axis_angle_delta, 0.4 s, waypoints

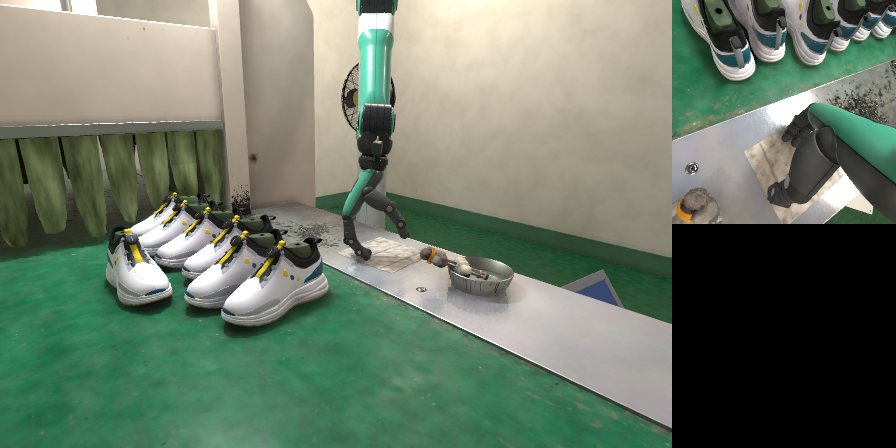R 624 30 45, 11 55 -83, -13 -82 -56, 80, tips 21 8 153, 30 107 155, 6 109 154. Camera 1501 1 353, -95 -8 -29, -9 100 0

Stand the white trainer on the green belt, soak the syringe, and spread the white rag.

position: 0.9 -0.9 -0.4; rotation: 0.39 -0.15 0.91 0.7; gripper: 8.5; thumb: 0.0 0.0 0.0; index: 0.0 1.1 -0.1; middle: 0.0 0.2 0.0
